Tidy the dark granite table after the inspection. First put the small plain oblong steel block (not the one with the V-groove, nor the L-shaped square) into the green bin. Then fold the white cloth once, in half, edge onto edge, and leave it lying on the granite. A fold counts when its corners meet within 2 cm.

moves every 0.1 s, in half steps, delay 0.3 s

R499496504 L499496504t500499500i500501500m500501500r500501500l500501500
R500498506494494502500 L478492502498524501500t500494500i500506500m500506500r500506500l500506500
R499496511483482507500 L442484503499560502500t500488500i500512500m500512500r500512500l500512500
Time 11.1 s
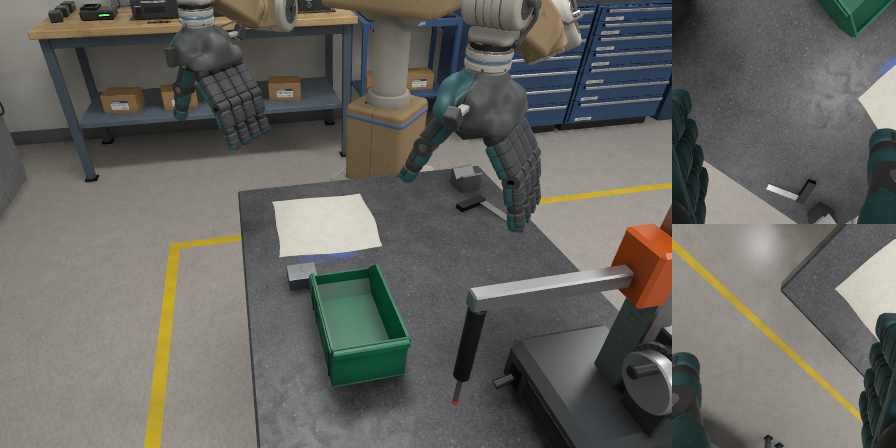C535 R439593470500600500584500446156t500404681i543593684m514593684r486593684l457593684e462554545 L550592406500600499416500555156t500597680i543407683m514407683r486407683l457407683e594550473

R494496516480472510500 L418480504499582502500t500488500i500512500m500512500r500512500l500512500
R491496517482464510500 L411478504497588503500t500490500i500511500m500511500r500511500l500511500
R489496518488456510500 L413480501497586503500t500490499i500511500m500511500r500511500l500511500
R489496520495444512500 L415480501497588503500t500490499i500511500m500511500r500511500l500511500
R489494520498438515500 L416480500496588501500t500490500i500511500m500511500r500511500l500511500
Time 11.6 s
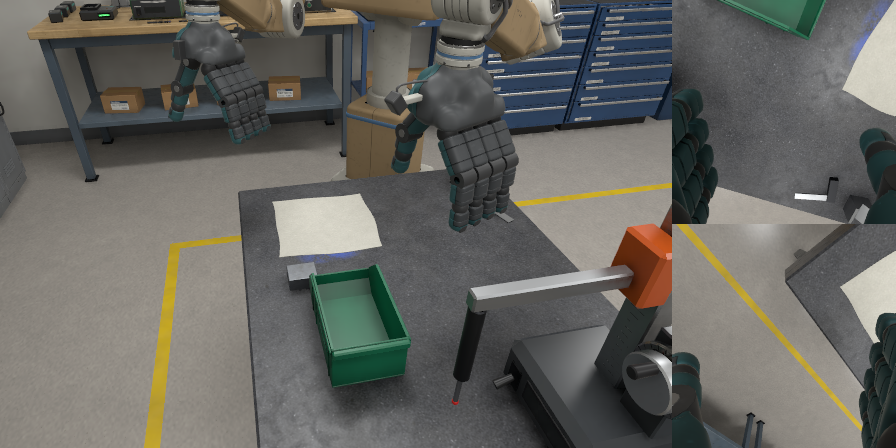C535 R438592472496599489592499460156t500404681i543593684m514593684r486593684l457593684e466559550 L537590405498600499450500587141t500586681i543419684m514419684r486419684l457419684e585549472

R490494522500438515500 L417480502494588502500t500489500i500511500m500511500r500511500l500511500
R490494522500438515500 L415480502495586504500t500489500i500511500m500511500r500511500l500511500
R487496525500438515500 L415480502495586504500t500489500i500511500m500511500r500511500l500511500
R486494523500438515500 L415478502493586504500t500489500i500511500m500511500r500511500l500511500
R488496522503438516500 L415478502491588505500t500489500i500511500m500511500r500511500l500511500
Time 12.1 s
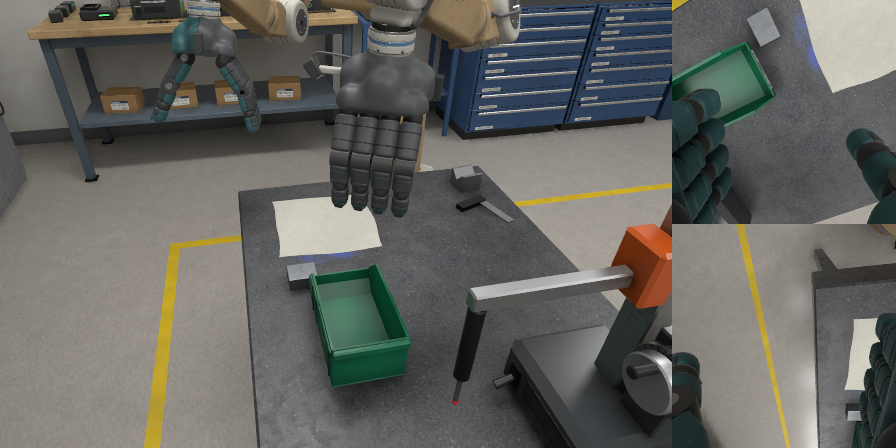C535 R435592476493598481598510514156t500404681i543593684m514593684r486593684l457593684e468564557 L513586405496600499532502595113t500573681i543434684m514434684r486434684l457434684e565544470

R488494522503438516500 L417480502490588503500t500489500i500510500m500510500r500510500l500510500
R488494522503438516500 L418480504492588502500t500489500i500505500m500505500r500505500l500505500
R491496517503454511500 L439482506492564502500t500501500i500500499m500500499r500500499l500500499
R496496507502480506500 L475488506494526502500t500494499i500504499m500504499r500504499l500504499
L499496504499504502500t500498500i500502500m500502500r500502500l500502500
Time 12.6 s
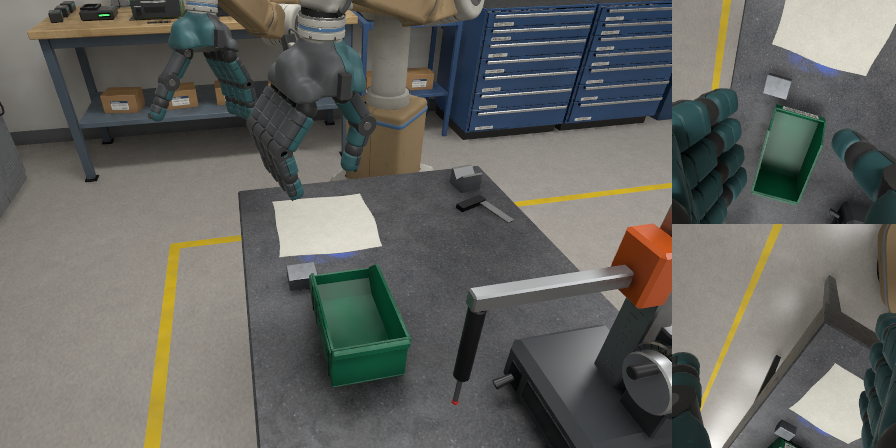C535 R431591482491597477570522567156t500404681i543593684m514593684r486593684l457593684e467568562 L490581404493600499592507540083t500559681i543450684m514450684r486450684l457450684e548533469

Lt500496499
Lt500498500
Lt500490499i500504500m500504500r500504500l500504500
Lt500497500i500501500m500501500r500501500l500501500
R502496506 Lt500495500i500502500m500502500r500502500l500502500
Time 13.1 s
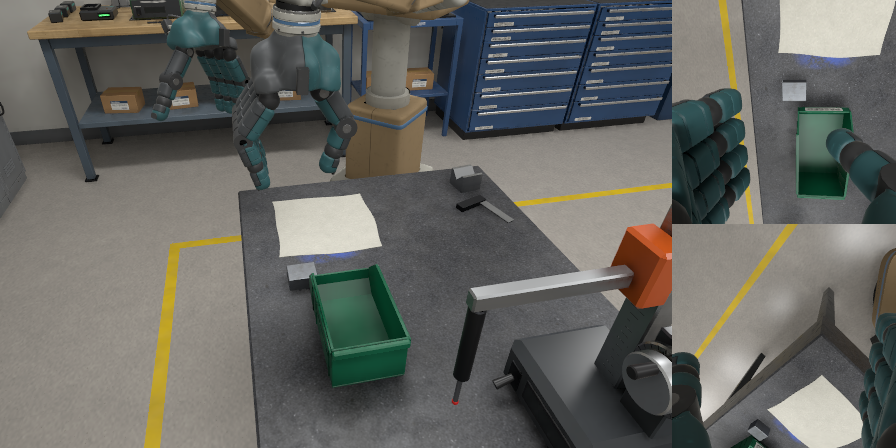C535 R430591483491597477559524577156t500404681i543593684m514593684r486593684l457593684e466568564 L484580404492600499598508520076t500554680i543452684m514452684r486452684l457452684e542528469

R504494505 Lt500501500i500499500m500499500r500499500l500499500
Lt500501500
hold
Li500499500m500499500r500499500l500499500
R501500502 L501498504
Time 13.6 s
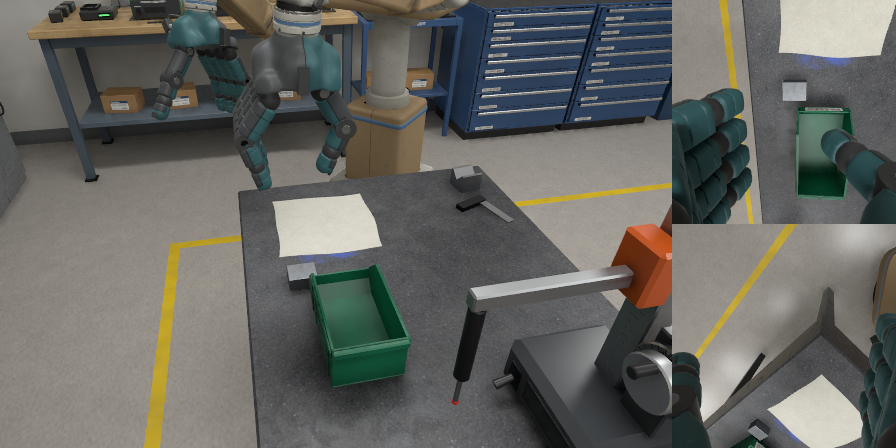C535 R430590483491597477559524577156t500404681i543593684m514593684r486593684l457593684e467568564 L484580404492600499598509520070t500549680i543454684m514454684r486454684l457454684e542529469

R501506502e488504495 L499504504e488490495
R501518504e488516495 L502516506e490504495
R501532504e488530495 L502532506e491518497
R501542502e491538497 L502542506e491526497
R501552502e493542498 L502550506e491530497
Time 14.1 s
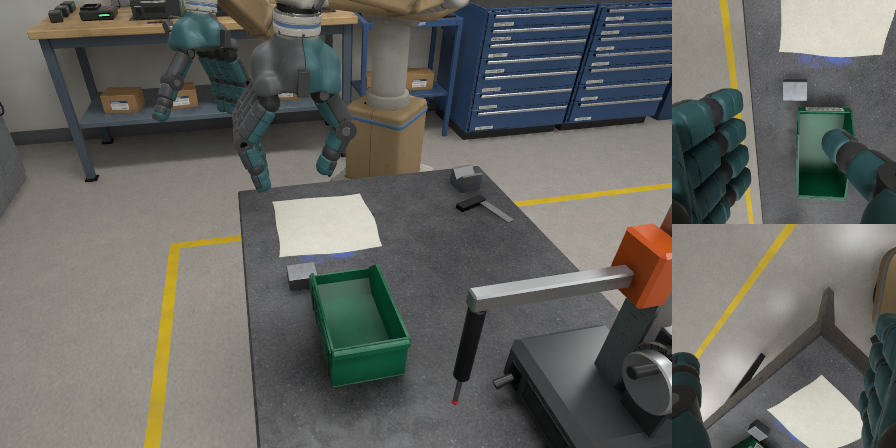C535 R430592483491597477559524577156t500404681i543593684m514593684r486593684l457593684e467569564 L484581404491600498598509520071t500550680i543453684m514453684r486453684l457453684e542529469

R501548504e493540498 L503546503e491528497
R501540504e491538497 L504540505e491526497
R501536504e490536495 L502534506e491524497
R501536504e490536495 L502534506e490524495
R501538504e490536495 L501536504e490524495
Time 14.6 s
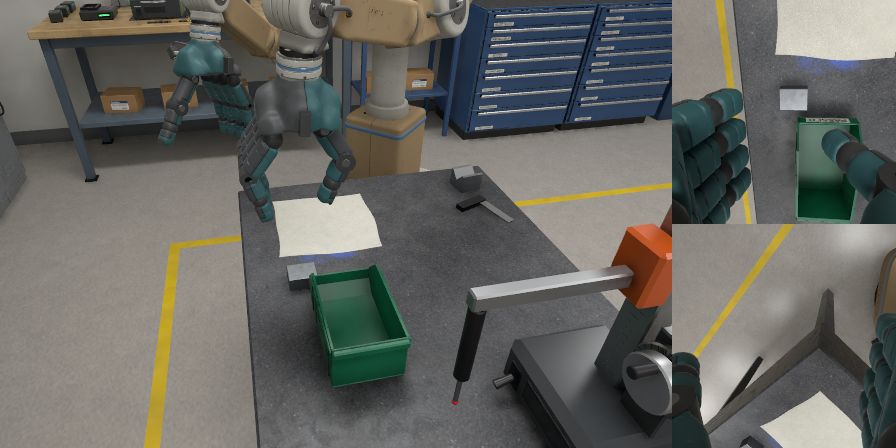C535 R430605483491597477559524577156t500404681i543593684m514593684r486593684l457593684e467580564 L484595404492600499598508520071t500550680i543453684m514453684r486453684l457453684e542540469

R501540502e490536495 L501538504e490524495
R501538502e490536495 L501538504e491524497
R501536502e490536495 L501536504e491526497
R501534502e488536493 L502534506e493526496
R501530504e487534491 L504528505e492524494
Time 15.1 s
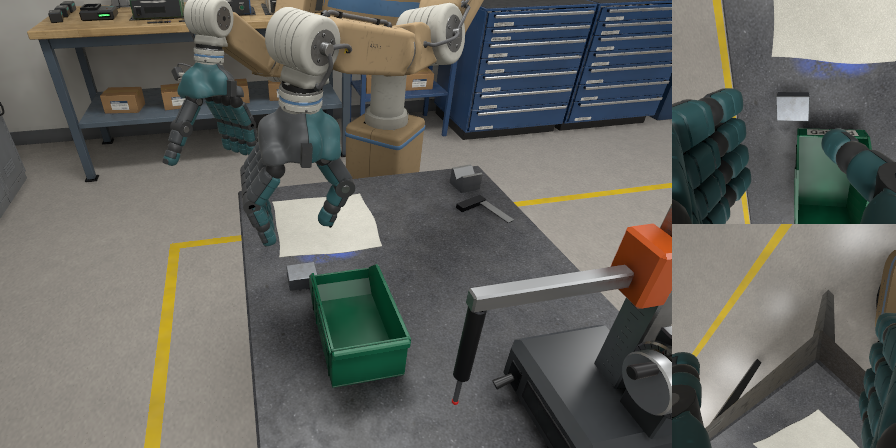C535 R430617483491597477559524577156t500404681i543593684m514593684r486593684l457593684e467594564 L484607404492600499598509520071t500550680i543453684m514453684r486453684l457453684e542554469

R501518504e487526491 L504516505e492514494
R502504501 L501502504
hold
hold
hold
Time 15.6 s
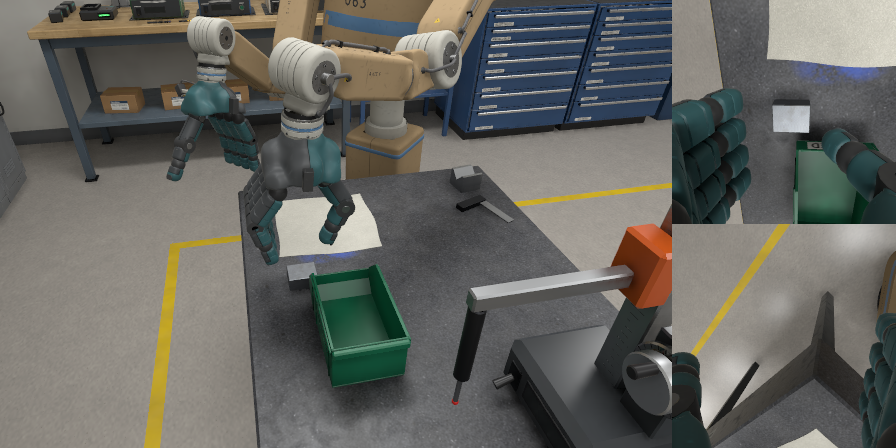C535 R430624483491597477559524577156t500404681i543593684m514593684r486593684l457593684e467602564 L484614404492600499598509520071t500550680i543453684m514453684r486453684l457453684e542562469

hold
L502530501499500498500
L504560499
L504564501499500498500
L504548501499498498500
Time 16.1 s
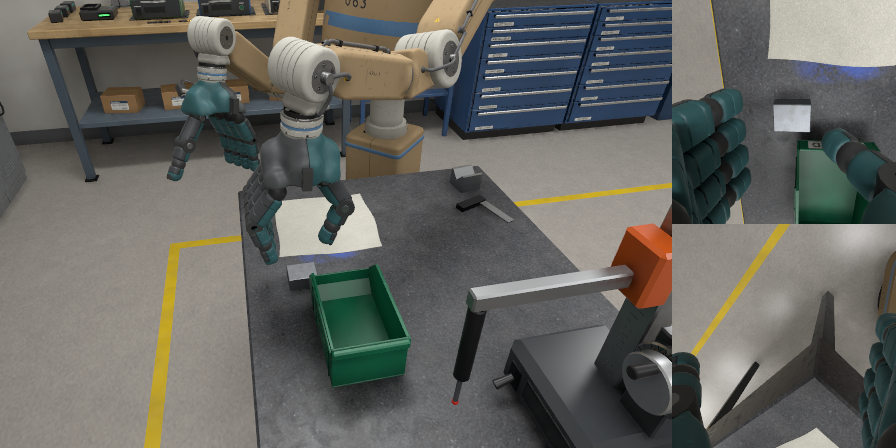C535 R430624483491597477559524577156t500404681i543593684m514593684r486593684l457593684e467602563 L484614403491600498598509520071t500550680i543453684m514453684r486453684l457453684e542562469

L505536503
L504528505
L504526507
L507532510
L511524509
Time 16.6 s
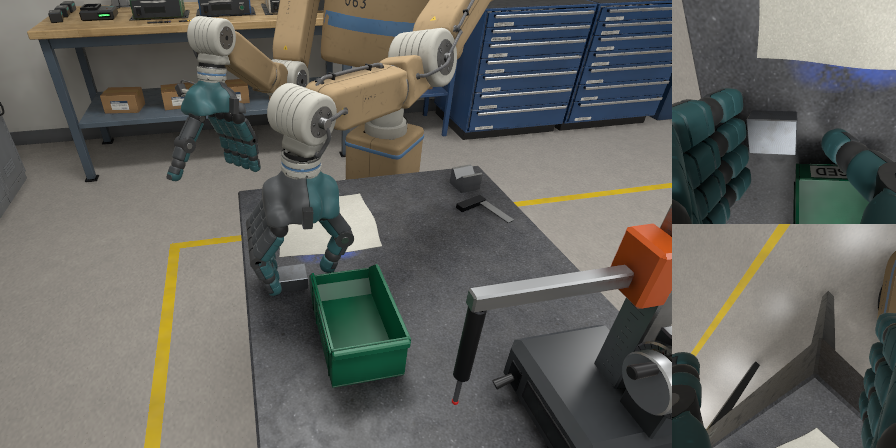C535 R430624483491597477559524577156t500404681i543593684m514593684r486593684l457593684e467602563 L484629402493600499598507521072t500550680i543453684m514453684r486453684l457453684e540561469

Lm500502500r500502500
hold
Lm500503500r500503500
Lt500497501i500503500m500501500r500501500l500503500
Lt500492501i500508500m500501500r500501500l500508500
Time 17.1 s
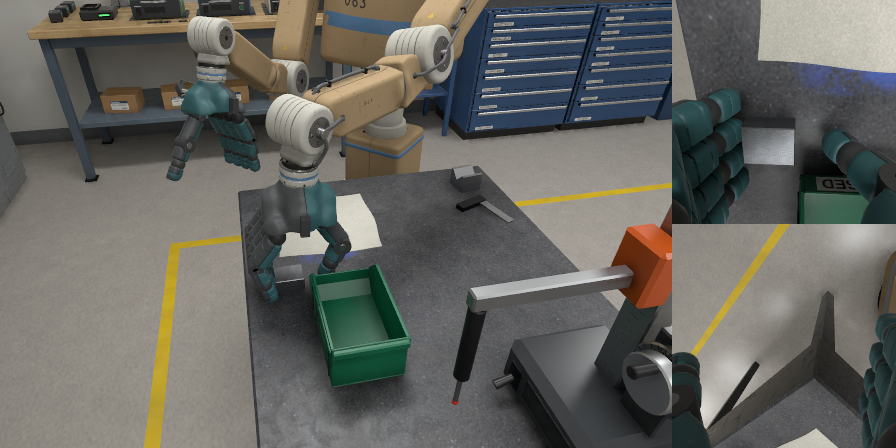C535 R430624483491597477559524577156t500404681i543593684m514593684r486593684l457593684e467602563 L483632402494600498598507521073t500550680i543451684m514451684r486451684l457451684e539561470

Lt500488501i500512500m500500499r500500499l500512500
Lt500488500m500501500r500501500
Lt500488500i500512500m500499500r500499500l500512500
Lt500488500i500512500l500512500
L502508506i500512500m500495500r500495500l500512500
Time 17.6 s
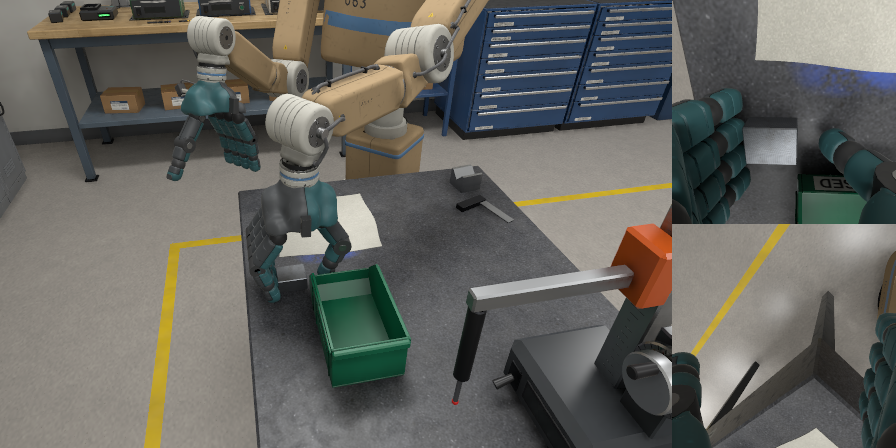C535 R430624483491597477559524577156t500404681i543593684m514593684r486593684l457593684e467602563 L484632402495600498598506521066t500546681i543454684m514454684r486454684l457454684e538560470

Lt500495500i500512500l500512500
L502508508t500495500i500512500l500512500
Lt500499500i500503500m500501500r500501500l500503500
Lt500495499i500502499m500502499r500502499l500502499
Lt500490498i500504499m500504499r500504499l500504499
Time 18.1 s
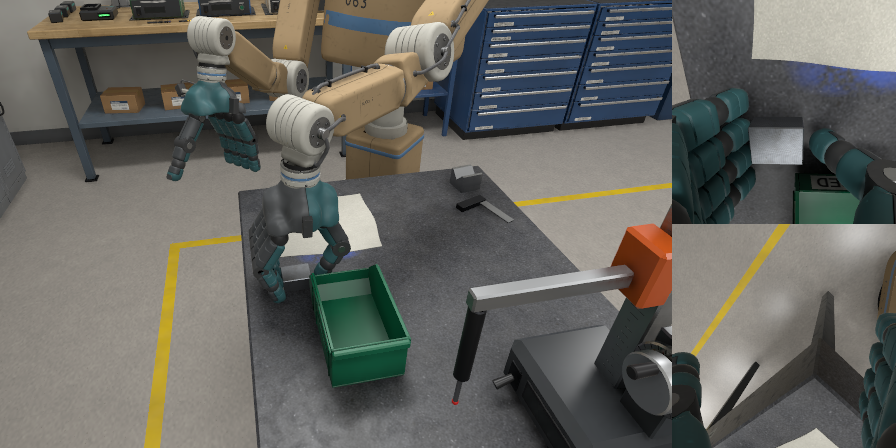C535 R430624483491597477559524577156t500404681i543593684m514593684r486593684l457593684e466602563 L484633402495600499598505521054t500538681i543458684m514458684r486458684l457458684e538559469

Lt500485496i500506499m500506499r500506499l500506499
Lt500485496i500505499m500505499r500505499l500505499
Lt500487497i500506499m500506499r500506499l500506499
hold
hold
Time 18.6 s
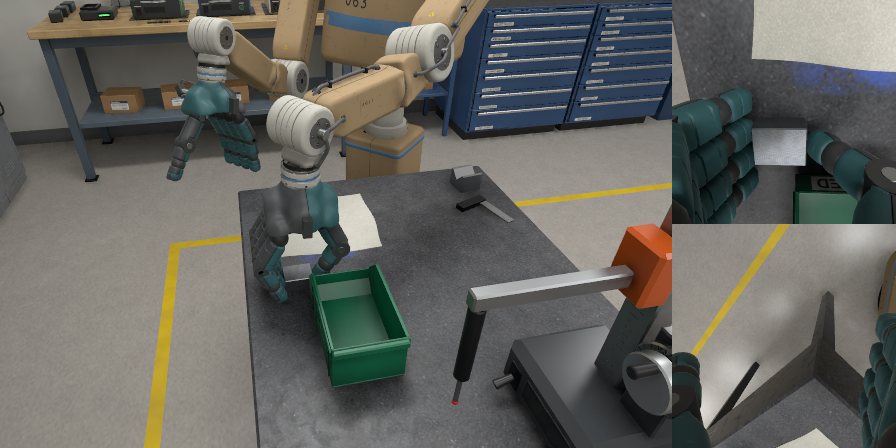C535 R430624483491597477559524577156t500404681i543593684m514593684r486593684l457593684e466602563 L484633402495600499598505521046t500533679i543462683m514462683r486462683l457462683e538560469

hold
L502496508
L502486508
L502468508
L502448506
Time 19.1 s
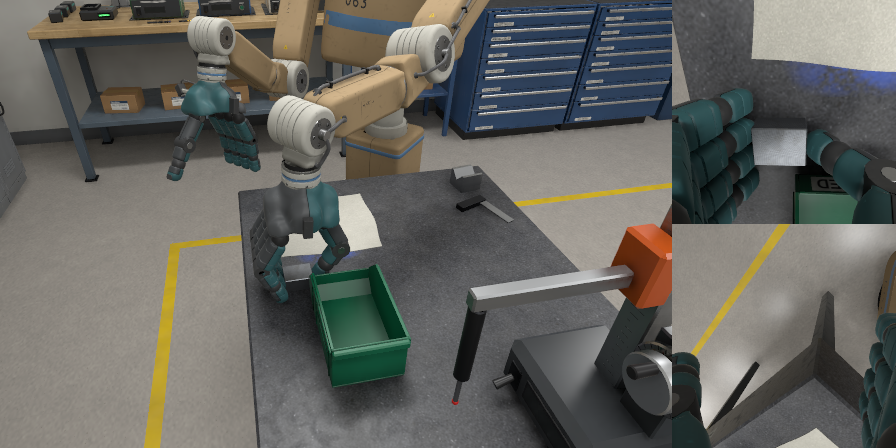C535 R430624483491597477559524577156t500404681i543593684m514593684r486593684l457593684e466602563 L484633402494600499598506521045t500533679i543462683m514462683r486462683l457462683e539560469

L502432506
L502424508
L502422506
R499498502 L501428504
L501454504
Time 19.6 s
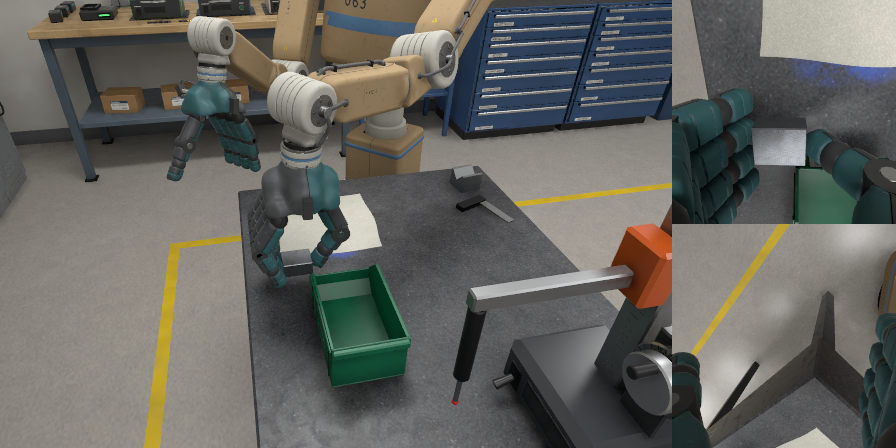C535 R430624483491597477559524577156t500404681i543593684m514593684r486593684l457593684e467602563 L484623402493600498597507521045t500533679i543462683m514462683r486462683l457462683e541562469

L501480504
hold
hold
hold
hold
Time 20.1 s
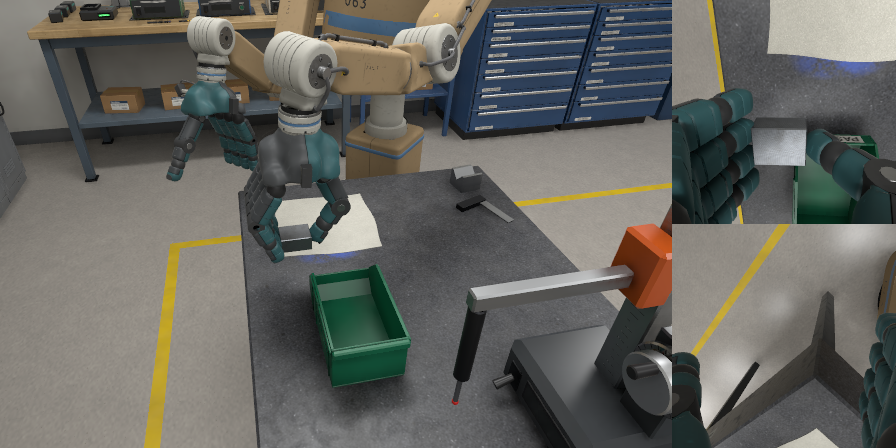C535 R430624483491597477559524577156t500404681i543593684m514593684r486593684l457593684e467602564 L484612402493600499597507521045t500533679i543462683m514462683r486462683l457462683e541559468

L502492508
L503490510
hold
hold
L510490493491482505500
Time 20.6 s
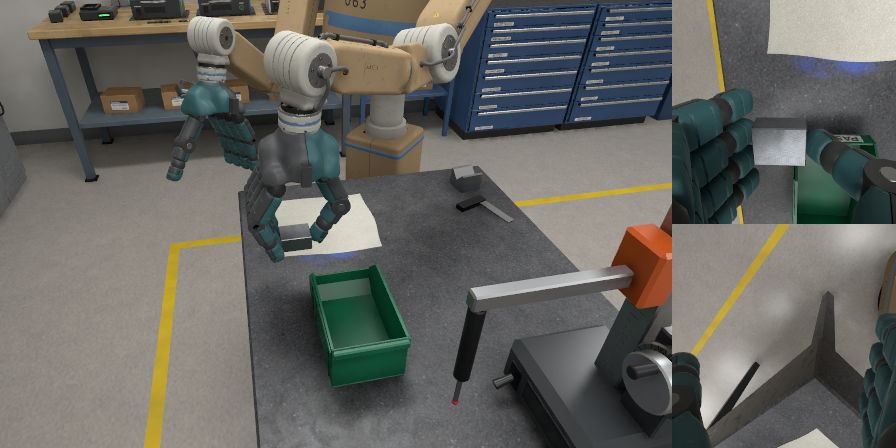C535 R430624483491597477559524577156t500404681i543593684m514593684r486593684l457593684e467602564 L484611403493600499597507521045t500533679i543462683m514462683r486462683l457462683e541559468

L519486480483464511500
L526488475479456515500
L524488474480456516500
L522490475483456520500
L521490473484456522500
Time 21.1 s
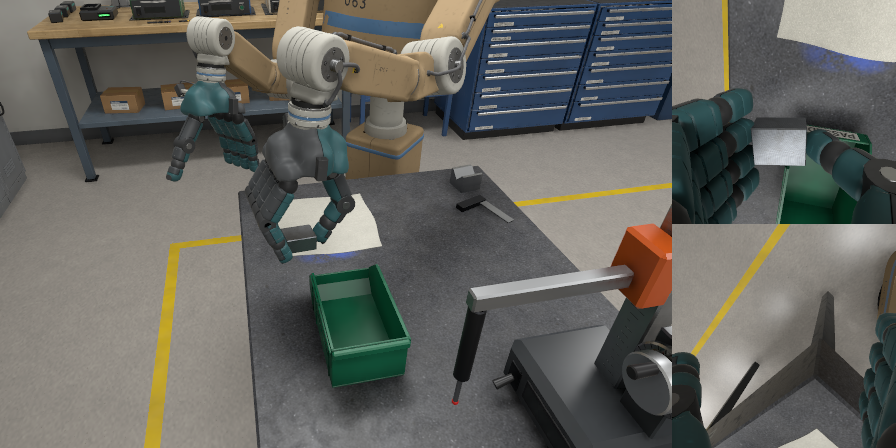C535 R430624483491597477559524577156t500404681i543593684m514593684r486593684l457593684e467602564 L487610399489599489592514537045t500533679i543462683m514462683r486462683l457462683e545565469

L521492473484458522500
L520492475484460524500
L520494475483462526500
L521496473483464526500
L522498470483468528500
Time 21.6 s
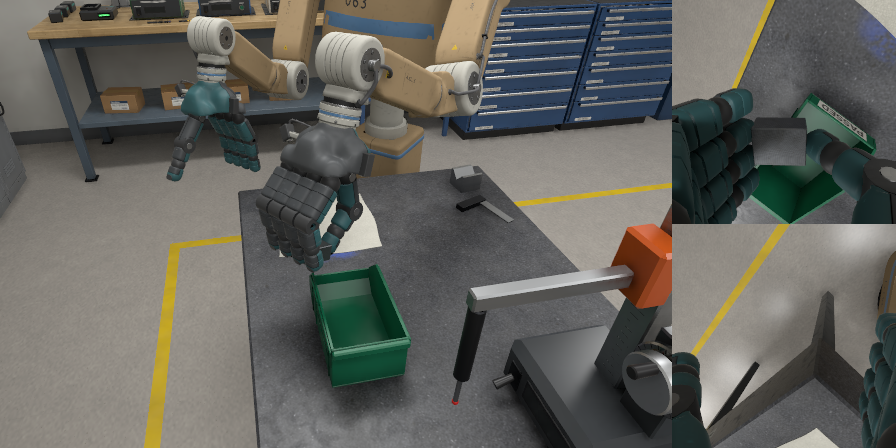C535 R430624483491597477559524577156t500404681i543593684m514593684r486593684l457593684e466602564 L492609391480592466564538566045t500533679i543462683m514462683r486462683l457462683e555577472

L522500470481470529500
L524504470479472529500
L522506470480474531500
L522506470483476532500
L521508473483476532500
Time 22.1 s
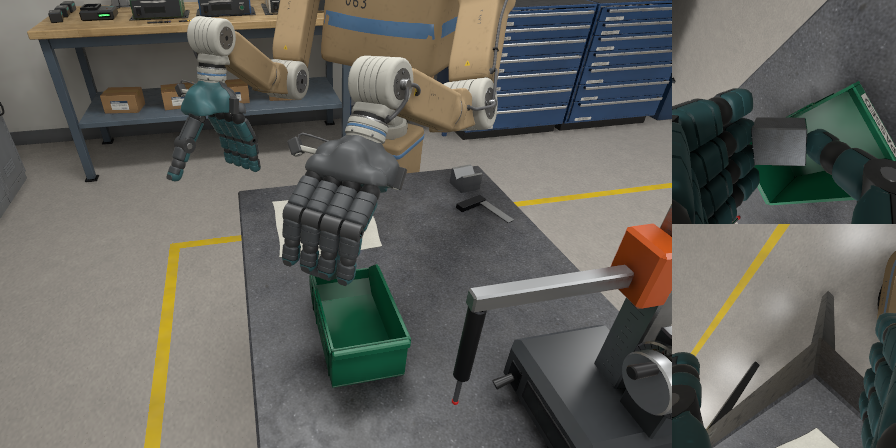C535 R430624483491597477559524577156t500404681i543593684m514593684r486593684l457593684e466602563 L498609382471578445528562573045t500533679i543462683m514462683r486462683l457462683e566587478

L520514475484480530500
L514524483487484525500
L510532491491492513500
L502540499495498504500
L501536502
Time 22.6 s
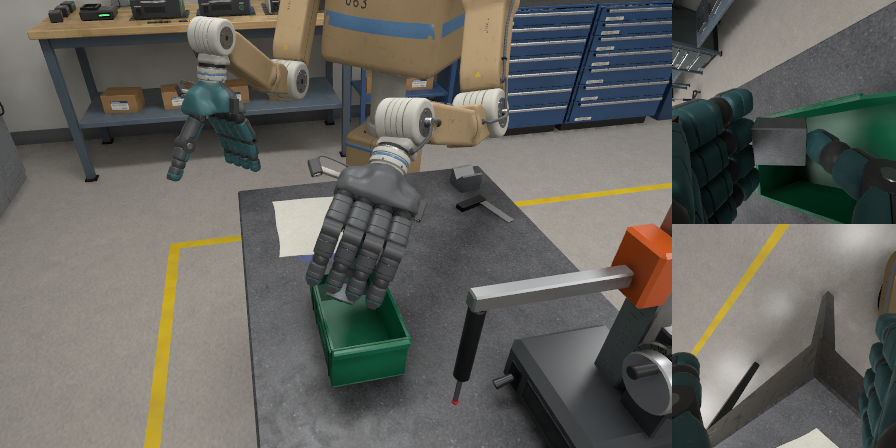C535 R430624483491597477559524577156t500404681i543593684m514593684r486593684l457593684e466602564 L504613373465559428492575565045t500533679i543462683m514462683r486462683l457462683e575595485

L501530504
L499520504
L500516506
L500506506
hold
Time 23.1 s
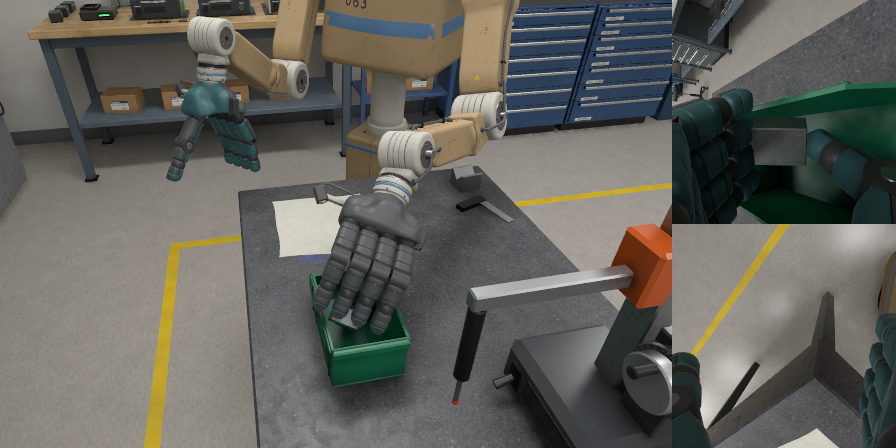C535 R430624483490597477559524577156t500404681i543593684m514593684r486593684l457593684e466602564 L505624371464556425488577563045t500533679i543462683m514462683r486462683l457462683e576598489

hold
hold
hold
L499494502
L498494501
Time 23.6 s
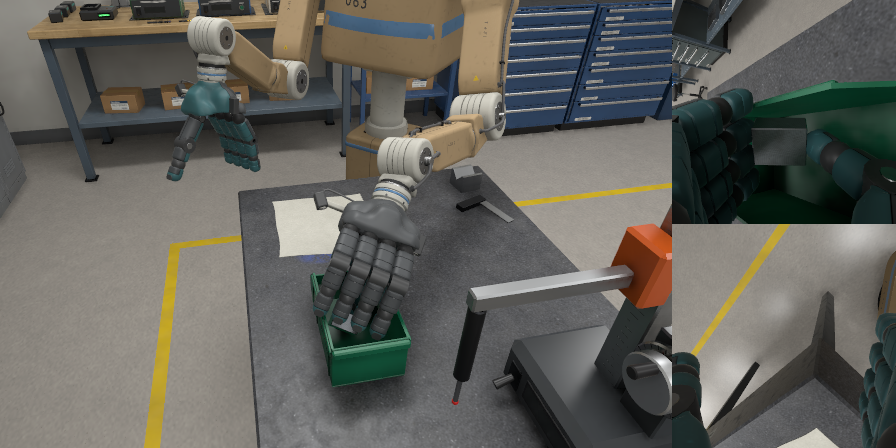C535 R430624483490597477559524577156t500404681i543593684m514593684r486593684l457593684e466602564 L505626372464556425488577563045t500533679i543462683m514462683r486462683l457462683e576598490

hold
hold
hold
L499496504t500494499i500503500m500503500r500503500l500503500
L499500504t500499500i500499500m500499500r500499500l500499500
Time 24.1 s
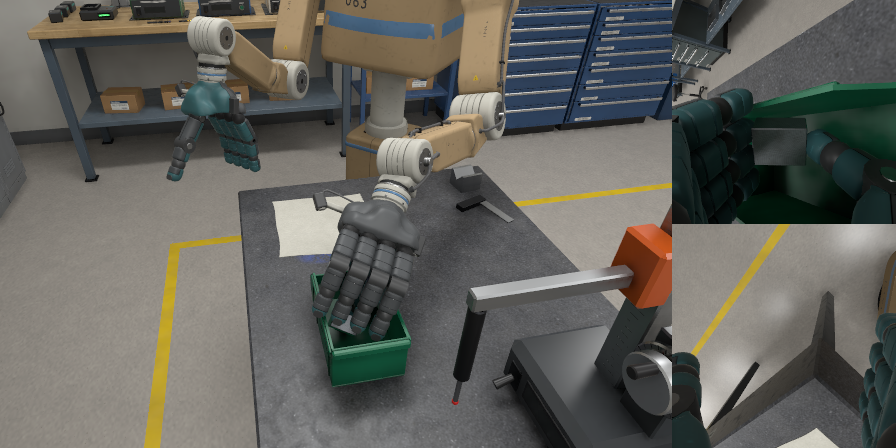C535 R430624483491597477559524577156t500404681i543593684m514593684r486593684l457593684e466602564 L504626371464556425488577563045t500533679i543462683m514462683r486462683l457462683e576598489

Lt500501500
Lt500501500i500498500m500498500r500498500l500498500
Lt500501500i500498500m500498500r500498500l500498500
Lt500503500i500497500m500497500r500497500l500497500
L501498502t500510500i500494500m500495500r500495500l500495500
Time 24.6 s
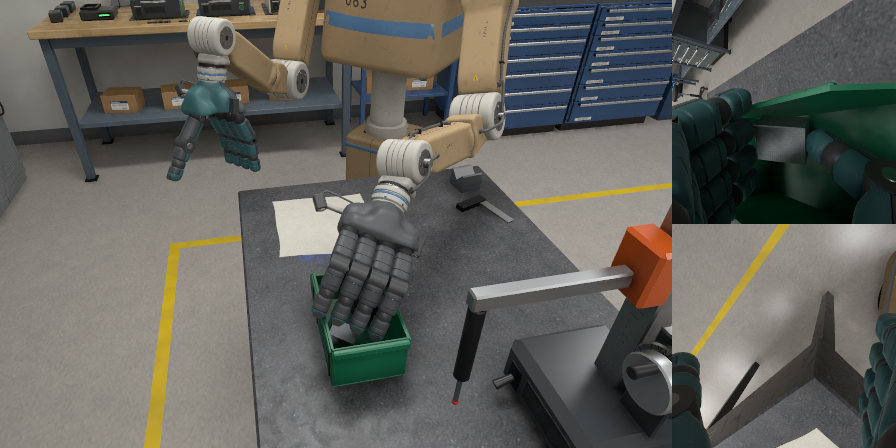C535 R430624483491597477559524577156t500404681i543593684m514593684r486593684l457593684e466602564 L504627371464555425488577563048t500535680i543461683m514461683r486461683l457461683e576598489

Lm500497500r500497500l500497500
Lt500509500i500497500m500499500r500499500l500499500
Lt500509501i500499500
Lt500509501i500501500
Lt500510501
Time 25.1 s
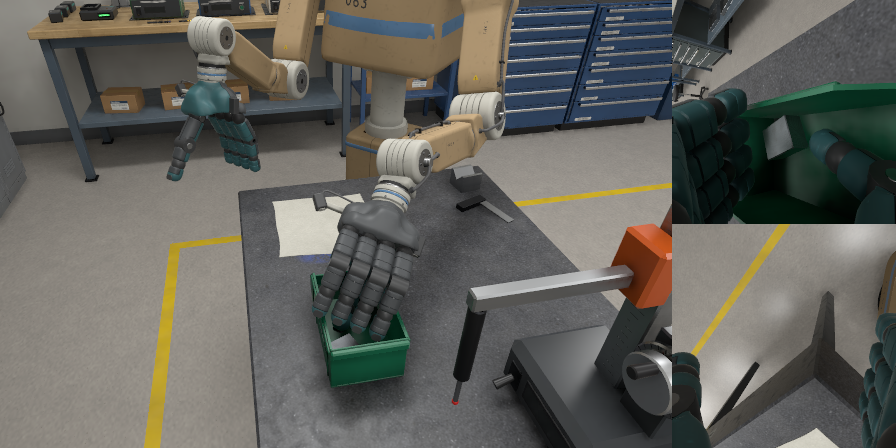C535 R430624483490597477559524577156t500404681i543593684m514593684r486593684l457593684e466602563 L504626371464555425488577563057t500539680i543457683m514457683r486457683l457457683e575598489

Lt500510501
Lt500511501
hold
Lt500511501
Lt500511501
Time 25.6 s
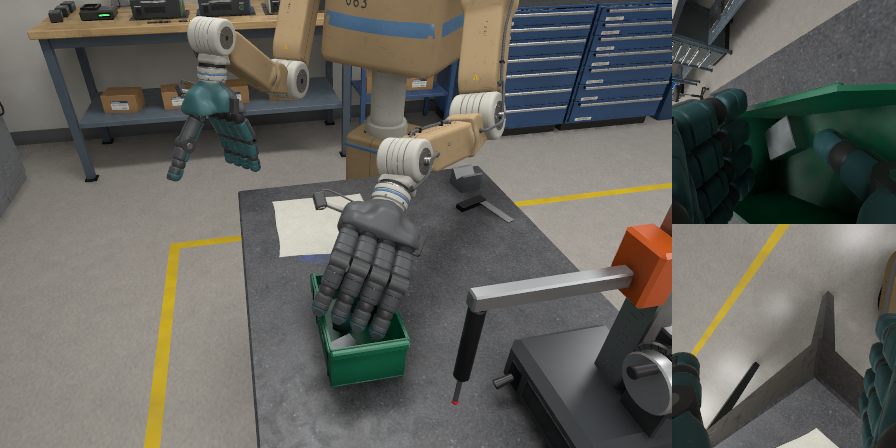C535 R430624483490597477559524577156t500404681i543593684m514593684r486593684l457593684e466602563 L504625371464555425488577562059t500542680i543457683m514457683r486457683l457457683e575598489

R501492502 L502504506t500511501
R501482502e493482496 L502492506t500511501e493482496
R501466502e493464498 L500476506t500511501e493464498
R499452504e493454496 L500456506e493454496
R502444506e489452493 L500442506t500499500e493452492
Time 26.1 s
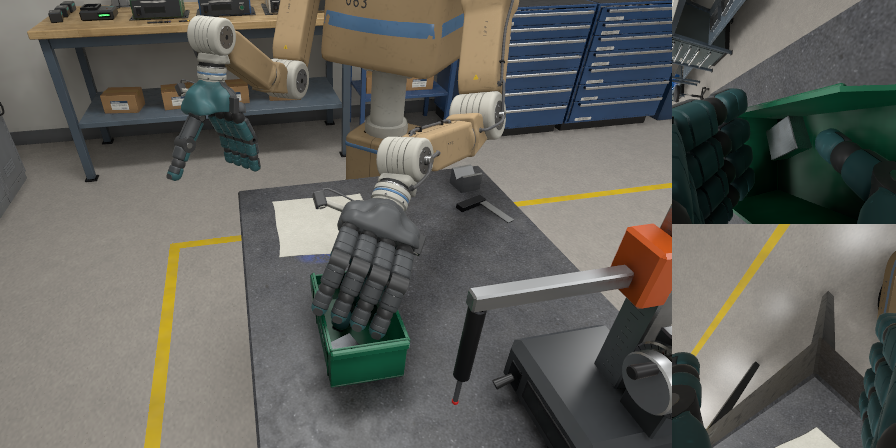C535 R430623483490597477559524577156t500404681i543593684m514593684r486593684l457593684e466602563 L504625371464555425488577562062t500545680i543457683m514457683r486457683l457457683e575598489

R501450504e490454495 L501446504t500494499e493452492
R499454502e490454495 L501452502t500493499e493452492
R499460502e493456496 L499458502e491454492
R501460502e493456496 L499458504e492454494
R501460504e493456498 L499458504t500498500e492454494
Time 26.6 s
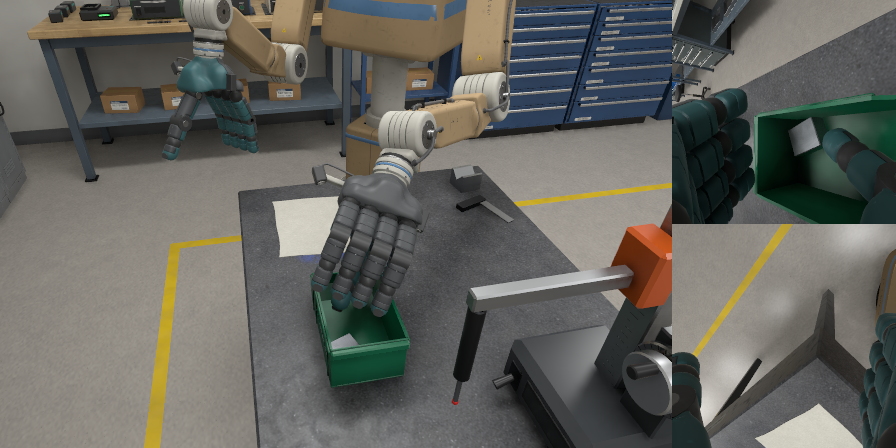C535 R430611483491597477559524577156t500404681i543593684m514593684r486593684l457593684e466591563 L504613371464556425488577563067t500550681i543457683m514457683r486457683l457457683e576588489

R499458504e493456498 L499456504e491454492
R499466504e496458499 L499464504e492454494
R501480504e496468499 L499478504e490464495
hold
hold
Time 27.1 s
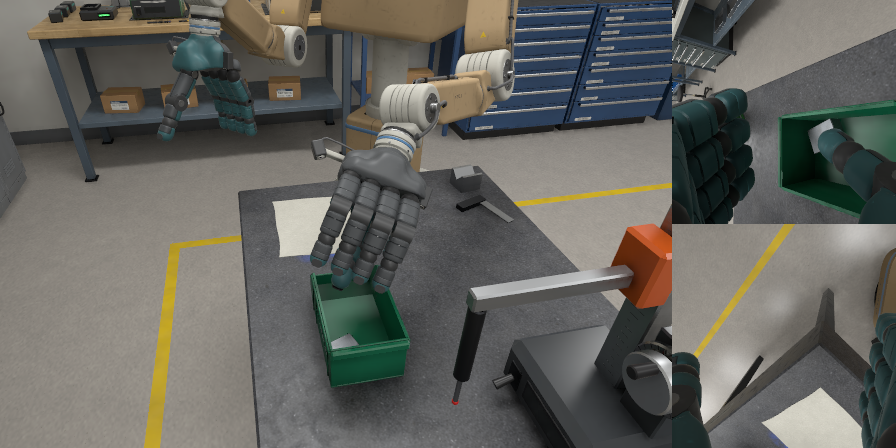C535 R430600483490597477559524577156t500404681i543593684m514593684r486593684l457593684e466580563 L504603371464556425488577563063t500546680i543457683m514457683r486457683l457457683e576577489

L501496502
R499494502
hold
L491494526503508489500t500494500i500506500m500506500r500506500l500506500
L476498559510518470500t500488500i500511500m500511500r500511500l500511500
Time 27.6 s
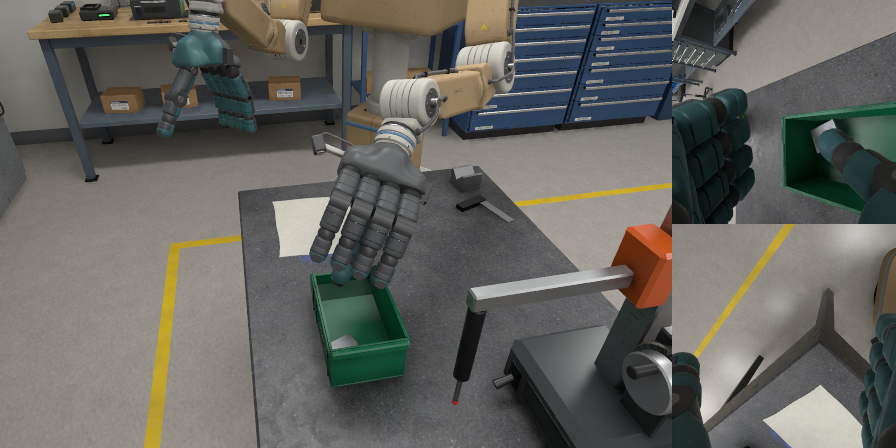C535 R430599483491597477559524577156t500404681i543593684m514593684r486593684l457593684e467577564 L504602371464556425488577563063t500546680i543457683m514457683r486457683l457457683e575573490

L464498582513526459500t500488500i500512500m500512500r500512500l500512500
L459498587514530456500t500497500i500501500m500501500r500501500l500501500
L461500587516532457500t500495499i500501500m500501500r500501500l500501500
L463502584519534459500t500497500i500502500m500502500r500502500l500502500
L465504584520536461500t500495500i500505500m500505500r500505500l500505500
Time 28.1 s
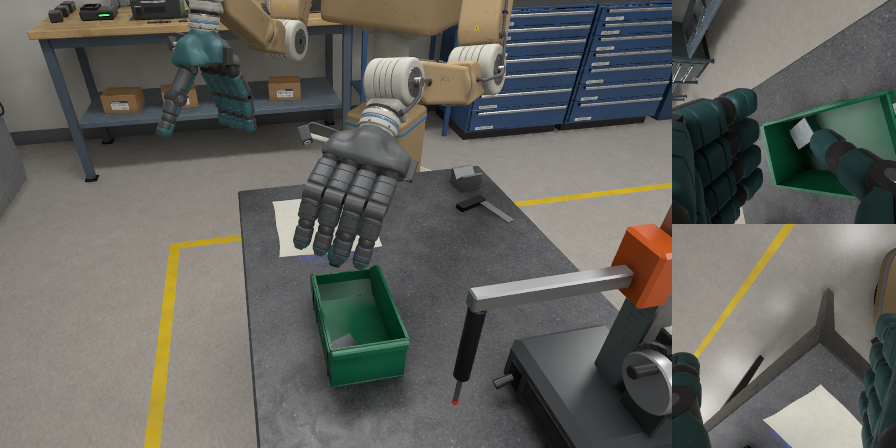C535 R430599483490597477559524577156t500404681i543593684m514593684r486593684l457593684e466577564 L499603384468568434514572568044t500538680i543467683m514467683r486467683l457467683e571574492

L463506584521538465500i500505500m500505500r500505500l500505500
L463512584521538466500t500495499i500501500m500501500r500501500l500501500
L461516587522540468500t500490497i500503499m500503499r500503499l500503499
L462520589522542470500t500498500i500501500m500501500r500501500l500501500
L463522586525542472500t500495499i500503500m500503500r500503500l500503500
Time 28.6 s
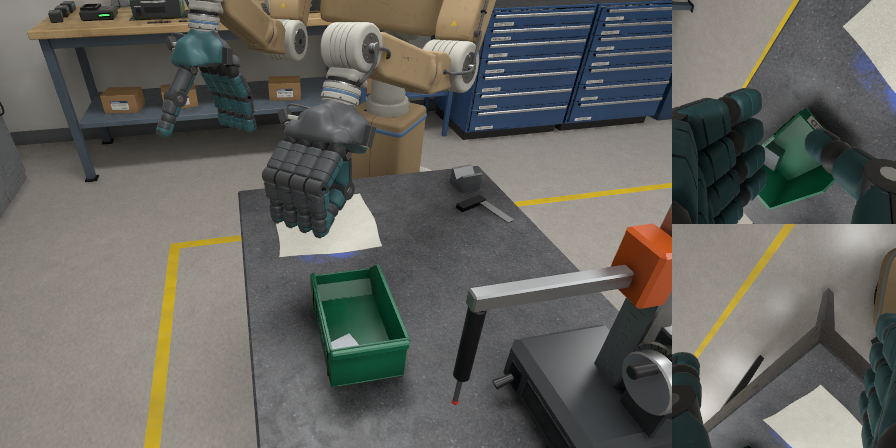C535 R430599483491597477559524577156t500404681i543593684m514593684r486593684l457593684e467577563 L490605406478587456559548565037t500533680i543470683m514470683r486470683l457470683e558573496

L463528586525542474500t500503502i500500501m500500501r500500501l500500501
L463528586525542478500t500503501
L465528586525544480500
L466528583528544483500
L477520561522532489500
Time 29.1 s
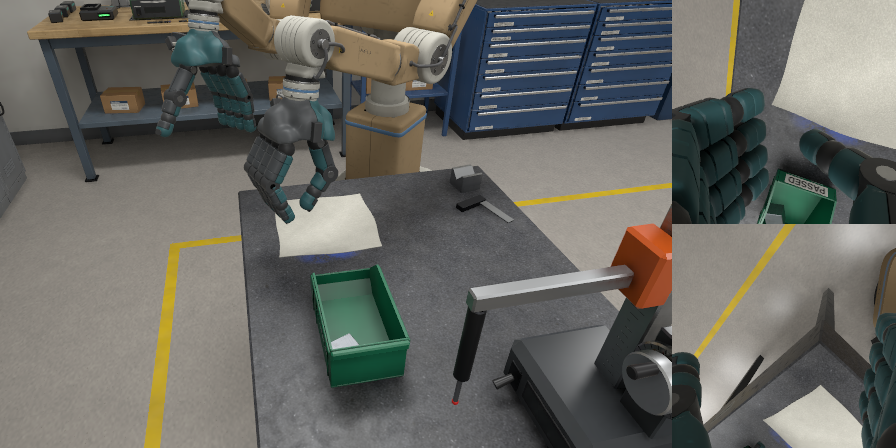C535 R430599483490597477559524577156t500404681i543593684m514593684r486593684l457593684e467577563 L479613429491598482589516542031t500529680i543472683m514472683r486472683l457472683e544568499

L492506528
L502498506502502499500
hold
L504496501
L502516501
